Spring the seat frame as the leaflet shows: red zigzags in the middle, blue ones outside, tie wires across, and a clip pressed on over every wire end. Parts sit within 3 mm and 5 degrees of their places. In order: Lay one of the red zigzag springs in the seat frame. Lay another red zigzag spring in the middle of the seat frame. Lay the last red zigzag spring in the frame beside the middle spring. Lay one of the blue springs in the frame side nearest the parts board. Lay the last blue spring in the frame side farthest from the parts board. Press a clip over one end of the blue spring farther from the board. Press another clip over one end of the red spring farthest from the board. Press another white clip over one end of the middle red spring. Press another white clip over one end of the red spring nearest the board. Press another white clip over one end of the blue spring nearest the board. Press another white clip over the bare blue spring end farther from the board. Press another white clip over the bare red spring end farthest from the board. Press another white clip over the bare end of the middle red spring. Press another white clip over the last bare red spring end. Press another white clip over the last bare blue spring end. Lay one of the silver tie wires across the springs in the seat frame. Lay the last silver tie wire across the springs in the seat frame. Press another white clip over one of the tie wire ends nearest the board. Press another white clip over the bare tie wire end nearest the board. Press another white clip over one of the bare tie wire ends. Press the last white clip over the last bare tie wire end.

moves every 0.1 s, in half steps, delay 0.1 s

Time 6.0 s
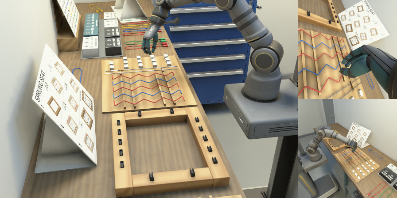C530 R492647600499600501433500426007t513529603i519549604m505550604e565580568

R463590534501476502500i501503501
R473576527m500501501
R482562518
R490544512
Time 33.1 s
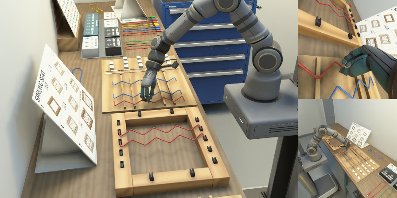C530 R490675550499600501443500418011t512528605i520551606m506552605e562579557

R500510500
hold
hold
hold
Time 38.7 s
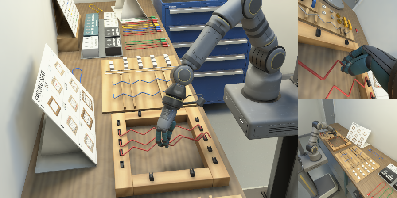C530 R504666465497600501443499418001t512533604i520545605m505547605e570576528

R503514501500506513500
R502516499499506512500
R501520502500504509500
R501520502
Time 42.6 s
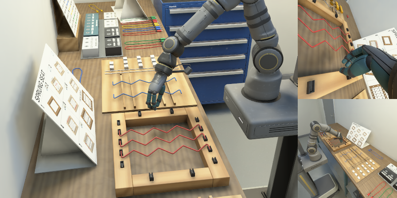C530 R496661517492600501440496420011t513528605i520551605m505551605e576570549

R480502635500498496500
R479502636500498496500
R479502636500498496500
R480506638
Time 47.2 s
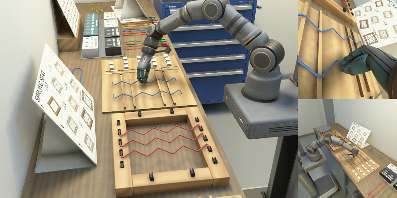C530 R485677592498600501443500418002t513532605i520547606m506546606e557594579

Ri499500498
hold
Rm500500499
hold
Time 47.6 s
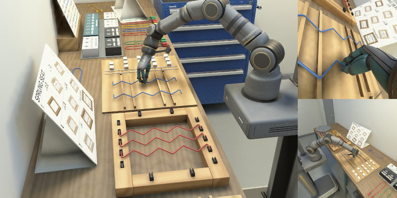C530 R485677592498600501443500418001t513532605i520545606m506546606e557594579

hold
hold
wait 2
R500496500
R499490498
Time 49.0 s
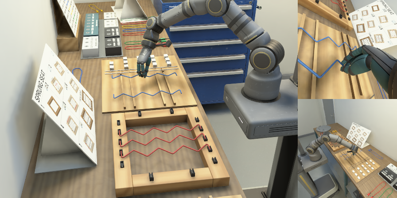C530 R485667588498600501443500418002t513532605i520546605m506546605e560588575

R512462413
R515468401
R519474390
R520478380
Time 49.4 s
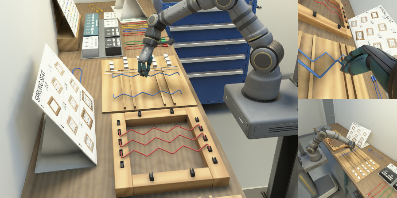C530 R487660574498600501443500418002t513532605i520546605m506546605e565580568

R520484374
R519488372
R519494372
R520496371
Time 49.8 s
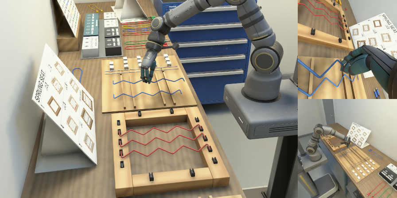C530 R491657553498600501443500418002t513532605i520546605m506546605e571573559

R520502371
R520506371
R519510381
R519514390
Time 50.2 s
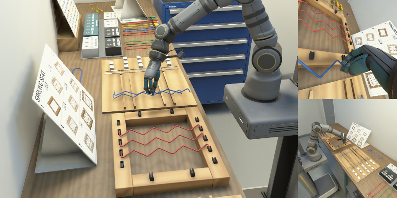C530 R494657530498600501443500418002t513532605i520546605m506546605e575570553

R516518407
R512520422
R510524439
R507526456
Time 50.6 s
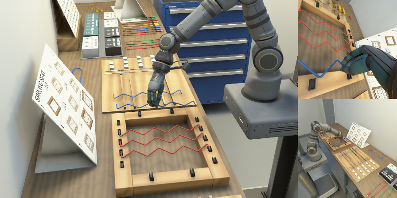C530 R497660513498600501443500418002t513532605i520546605m506546605e574570549

R504524476
R501518488
hold
hold
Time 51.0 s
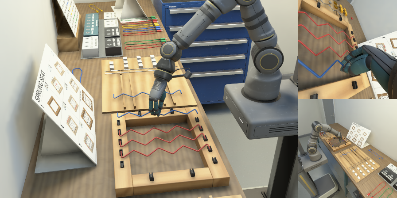C530 R498665507498600501443500418002t513532605i520546605m506546605e572571548

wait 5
R499500503
hold
hold
hold
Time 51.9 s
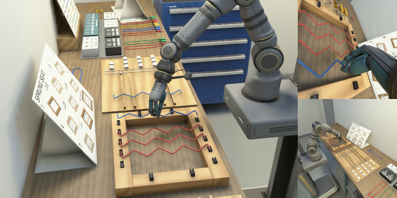C530 R498665507498600501443500418002t513532605i520546605m506546605e572572548

R501502502
R501504502502498499500
R500508500504498500500
R499508498508498498500
R500510500511498499500
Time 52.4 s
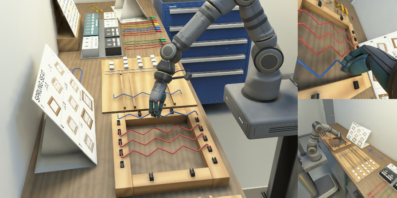C530 R499666507498600502444501417002t513532605i520546605m506546605e571572548

R500512500513498498500
R498516501511498499500
R497518499508498498500
R499518498
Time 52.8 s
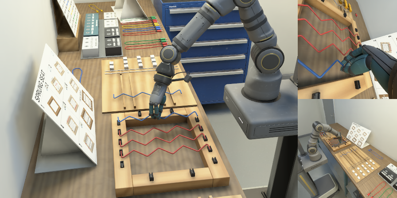C530 R499668507499600508445507417002t513532605i520546605m506546605e570572546

R500518500
R501514502
R501510502
R501504502500502500500
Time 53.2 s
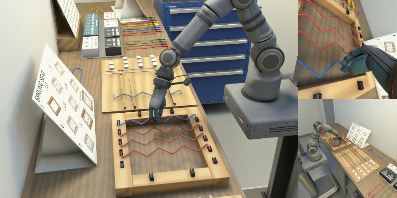C530 R499671507500599510445509417002t513532605i520546605m506546605e568573545

hold
hold
R498498501
hold
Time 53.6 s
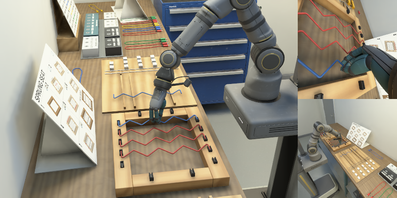C530 R499672507500599510445509417002t513532605i520546605m506546605e568573545

hold
hold
Rt500502499
Rt500501500i500499500m500499500
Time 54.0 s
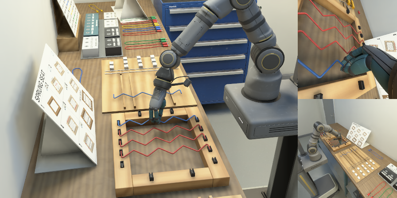C530 R499672507500599510445509417002t513532605i520546605m506546605e568574545

Rt500499500i500501500m500501500
Rt500498500i500502500m500502500
Rt500497500i500503500m500503500
Rt500497500i500504500m500504500
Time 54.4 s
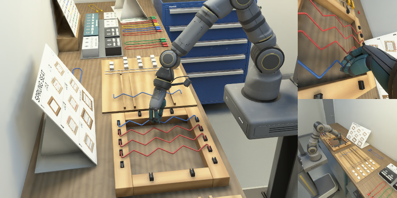C530 R499672507500599510445509417004t513531605i520548605m506548605e568573545

Rt500497500
hold
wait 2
R500496500
R501490502
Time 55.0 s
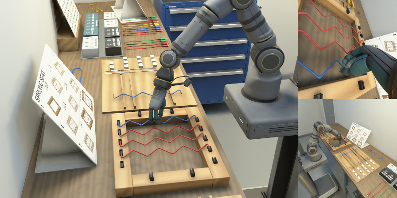C530 R499672507500599510445509417011t512528605i520551605m506551605e568573545

R498478505
R496464511
R494456528
R492454551
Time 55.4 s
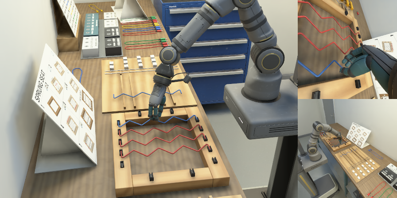C530 R498668508500599510445508417011t512528605i520551605m506551605e570572545

R487460581497502499500
R482470607496502500500
R479480627494502501500
R479490636492502502500
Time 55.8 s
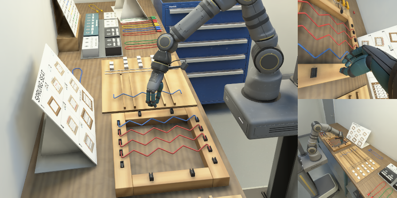C530 R496661522500600509444507417011t512528605i520551605m506551605e574571548

R480498638492502502500
R477506637492502502500
R476516631492500502500e465526542
R478526621494500501500
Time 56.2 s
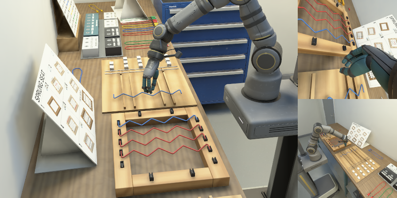C530 R492661545499600504443502418011t512528605i520551605m506551605e572572556

R482536598
R488544575
R493542548
R495536525
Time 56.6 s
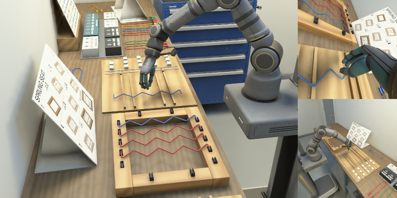C530 R489667562498600501443500418011t512528605i520551605m506551605e565578563

R496524511
R499512503
hold
hold
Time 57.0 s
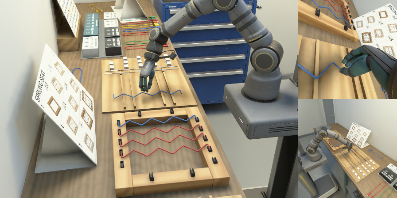C530 R489671564498600501443500418011t512528605i520551605m506551605e562580565

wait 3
R498504501
R498508501
R498516501497500499500
R498520501
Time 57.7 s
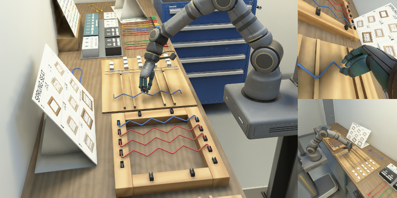C530 R489672564498600501443500418011t512528605i520551605m506551605e562581565

R498522501
R498520501
R500514500
R499508498
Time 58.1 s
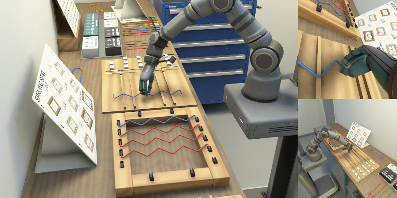C530 R488676564499600500443500418011t512528605i520551605m506551605e561583567

R499504498
hold
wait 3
Rt500506500i500497501m499494500
hold
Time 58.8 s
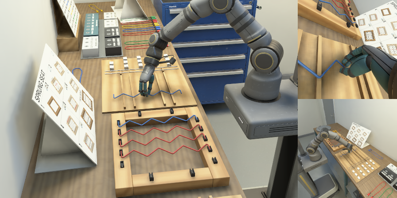C530 R488677564499600500443500418011t512528605i520551605m506551605e560583567

Rt500506500i500496500
Rt500506500i500494500m500494500
Rt500501500i500494500m500499500
Rt500502499m500498499
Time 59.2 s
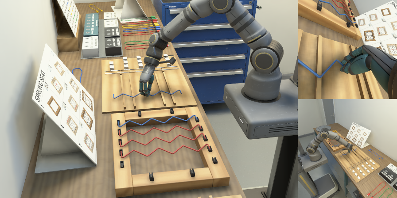C530 R488677564499600500443500418002t512532605i520547606m505546606e560583567

Rt501505498i499499499m500497498
Rt501506498
Rm500498499
hold
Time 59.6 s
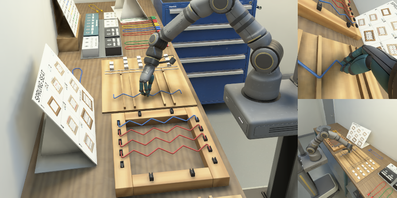C530 R488677564499600500443500418001t512532605i520546606m505545606e560583567

hold
hold
R501496502
R501492502
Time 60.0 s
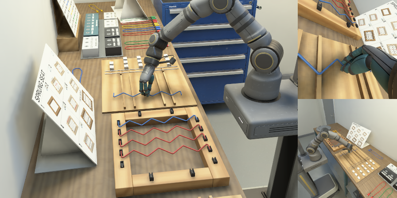C530 R488677564499600500443500418001t513533605i520547606m505546606e560583567

R500484500
R499474498
R500464491
R503458483
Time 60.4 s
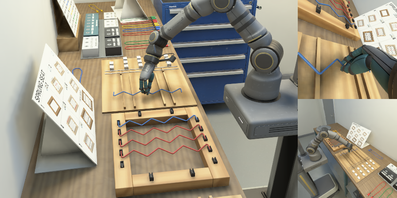C530 R488674564499600500443500418001t513533605i520547606m505546606e561582566

R504456469
R506456454
R509458437
R512464422
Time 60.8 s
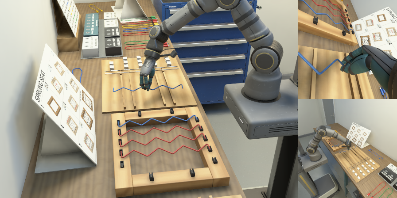C530 R489666558499600501443500418001t513533605i520547606m505546606e565578563

R514468408
R513472397
R515476387
R517478377
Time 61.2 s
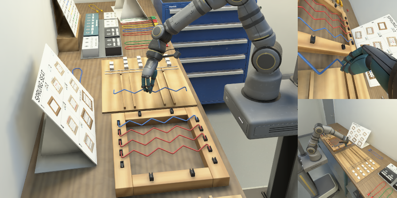C530 R492661542498600501443500418001t513533605i520547606m505546606e570573557

R519482372
R518484370
R520488369
R520492369t499504499i500498499
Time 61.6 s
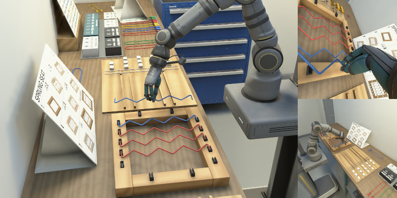C530 R495658520499600501443500418001t513533605i520547606m505546606e574571550

R520494367
R520496367
R520498367
R521502369
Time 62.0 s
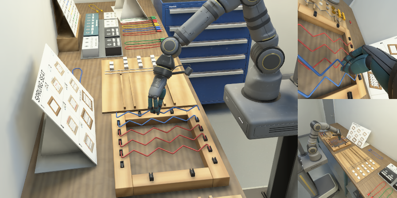C530 R499657497499600501443500418001t512533605i520546605m505546606e575570544

R520504369
R519506372
R518510379
R516512389498500501500
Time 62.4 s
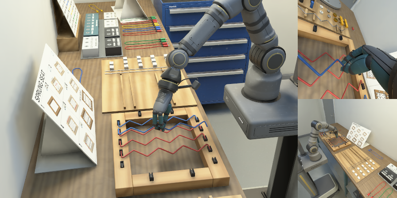C530 R502658474499600501443500418001t512533605i520546605m505546606e572572536

R514514403
R512518418
R511522436
R508524453
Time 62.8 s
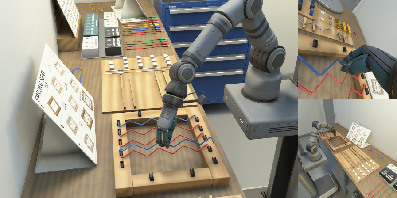C530 R505661457499600501443500418001t512533605i520546605m505546606e570576526

R504522473
R502516486
hold
R500504500
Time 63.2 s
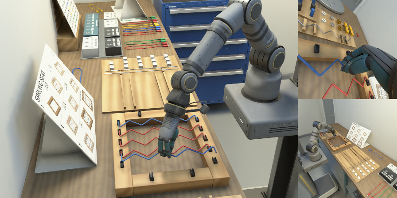C530 R505665452499600500443500418001t512533605i520546605m505546606e568579522

Rt501505499
hold
hold
R499500503
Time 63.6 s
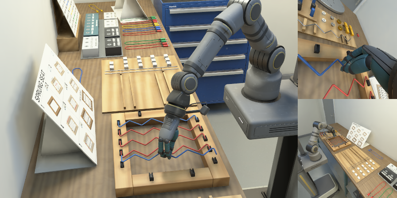C530 R506665452498600500443499418001t512533605i520547605m505546606e568579522

R498504501501498502500
R500508500504496503500
R502508499506496504500
R502510499507494505500
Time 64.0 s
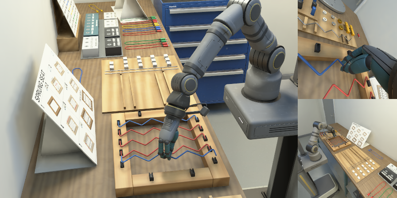C530 R505666452497600501444500417001t513533605i520547606m505546606e568580521

R500510500508494507500
R498514501508494507500
R500516500505494506500
R499518503
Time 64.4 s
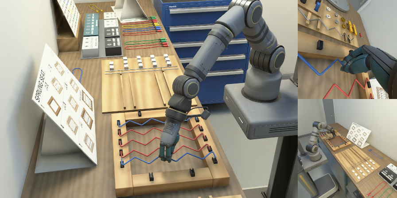C530 R506669451494600506447502415001t513533605i520547606m505546606e568580519

R501518502
R499514503
R499510503
R499504503500502500500
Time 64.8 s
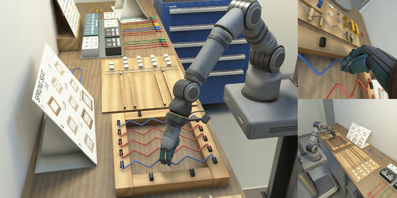C530 R506672451492599507448502414001t513533605i520547606m505546606e568581518

hold
hold
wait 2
Rt500502499i500499500m500499499
Rt501500500i500499500m500499500
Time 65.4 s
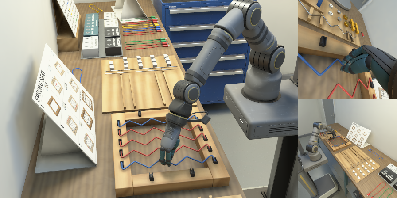C530 R506672452492599507448502415001t513533605i520547606m505546606e568582518

Rt500499500i500501500m500501500
Rt500498500i500502500m500502500
Rt500498500i500503500m500503500
Rt500497500i500504500m500503500
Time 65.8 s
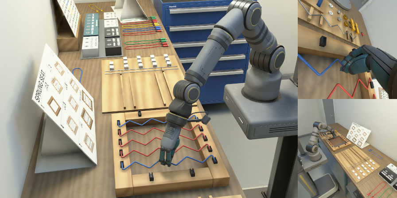C530 R506672452492599507448502415003t513531605i521548606m506547606e568582518

Rt500495500i500504500m500504500
Rt500496499i500502499m500503499
Rt500498499
hold
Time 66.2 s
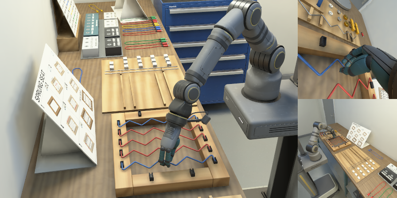C530 R506672452492599507448502415011t513527605i521552606m506551606e568582518

R499496503
R498490501
R498480505
R498470510
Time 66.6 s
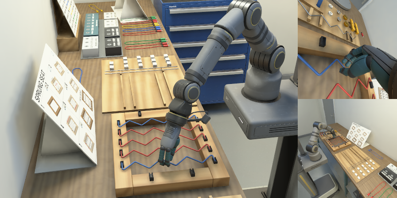C530 R506671452492599507448502415012t513527604i521551605m506552605e568581518

R495466525
R490468547500502500500
R483474573500506500500
R480478599499508498500
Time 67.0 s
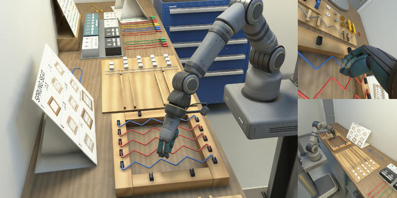C530 R504666457492599507447502415012t513527604i521551605m506552605e569579521

R478482616499512498500
R479484627499514498500
R480486633499516498500
R480488635499516498500e525478555
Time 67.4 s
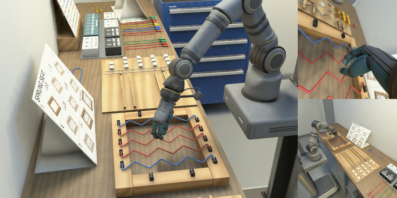C530 R501663476493600507441501419012t513527604i521551605m506552605e571574532

R480492640499518498500
R482494639499520498500
R484494638499520498500
R486494637499522498500
